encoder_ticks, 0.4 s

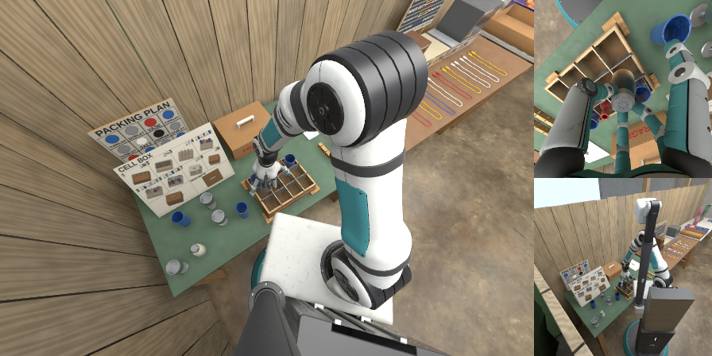R joints -45 29 127 1 25 -4, 350 290 196, -1 0 -100, 68 73 0, 27, tips 0 -26 146, 89 -29 145, 11 17 147, -11 14 146, -93 -31 144. Torso joints 861. Base. Camera 1 204 965, 42 10 -90, 24 -97 0
1540,2375,3489,2062,2329,2006,27,0,-26,146,89,-29,145,11,17,147,-11,14,146,-93,-31,144,861,0,0,2048

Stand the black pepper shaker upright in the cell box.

1681,2390,3456,2051,2345,1875,12,0,-14,141,90,-29,145,5,6,140,-5,7,142,-90,-29,145,861,0,0,2048
